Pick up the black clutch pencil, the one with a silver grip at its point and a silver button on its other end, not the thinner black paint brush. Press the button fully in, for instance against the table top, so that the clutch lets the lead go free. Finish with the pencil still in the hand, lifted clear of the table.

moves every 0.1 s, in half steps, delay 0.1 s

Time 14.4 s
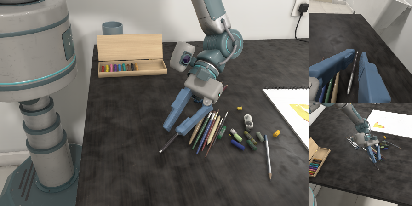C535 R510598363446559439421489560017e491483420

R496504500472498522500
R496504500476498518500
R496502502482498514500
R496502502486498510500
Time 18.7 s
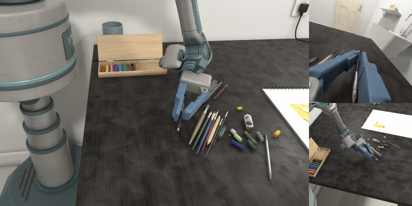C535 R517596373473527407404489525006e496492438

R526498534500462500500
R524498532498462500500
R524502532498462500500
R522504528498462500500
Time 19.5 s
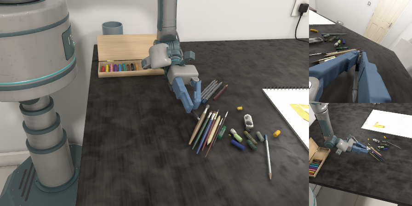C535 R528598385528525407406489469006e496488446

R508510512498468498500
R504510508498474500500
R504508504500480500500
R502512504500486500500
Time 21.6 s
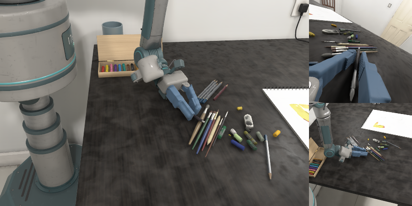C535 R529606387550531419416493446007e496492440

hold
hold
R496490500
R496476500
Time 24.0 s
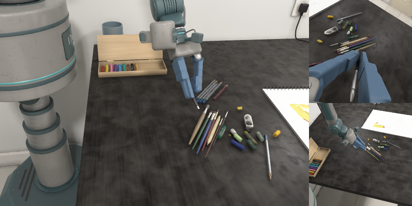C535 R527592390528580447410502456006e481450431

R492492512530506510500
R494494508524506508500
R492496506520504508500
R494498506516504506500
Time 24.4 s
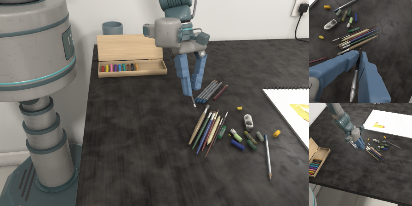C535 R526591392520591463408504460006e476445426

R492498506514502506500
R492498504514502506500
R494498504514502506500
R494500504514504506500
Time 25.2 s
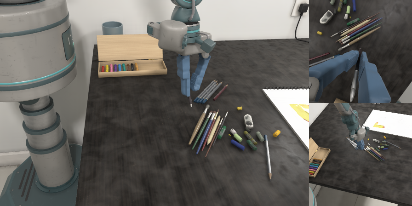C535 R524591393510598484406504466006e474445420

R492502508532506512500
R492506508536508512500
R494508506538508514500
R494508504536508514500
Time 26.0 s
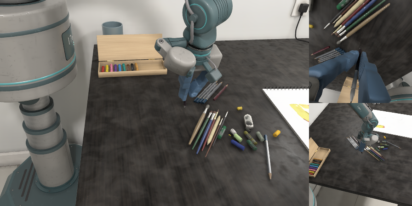C535 R522595395494596528403501476006e476457405

R496514502512504504500
R494522504506502502500
R496520504
R498516502
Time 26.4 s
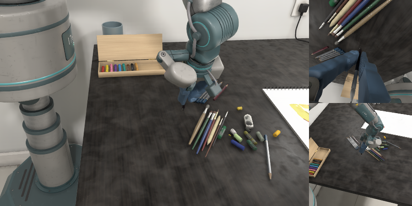C535 R522598395491592538402500478006e477464401

R498512500
R496514502
R498514502
R498514502
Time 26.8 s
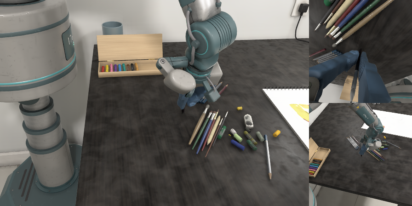C535 R522601395491592539402500478006e478467400

hold
hold
R498500502
R498486502
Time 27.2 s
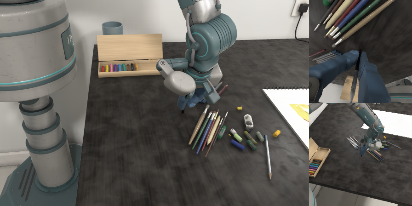C535 R522602395491592539402500478006e478468400

R498464502
R498444502
R496434502
R496434502
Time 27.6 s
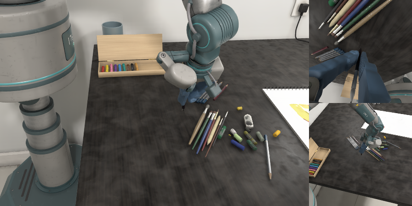C535 R522596395491592538402500478006e476463401

R498442502
R498454502
R498472502
hold
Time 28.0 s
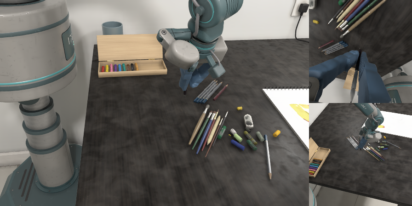C535 R522585395491592538402500478006e473454403

hold
hold
hold
hold
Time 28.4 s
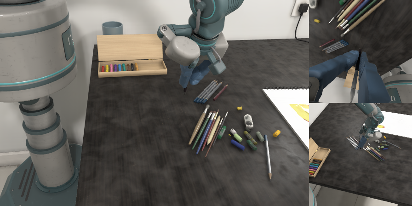C535 R522584395491592538402500478006e473454403

hold
hold
hold
hold
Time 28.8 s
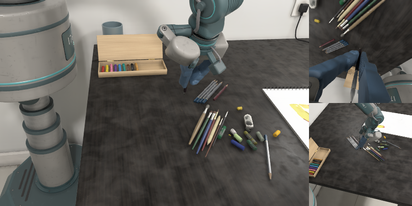C535 R522584395491592538402500478006e473454403

done
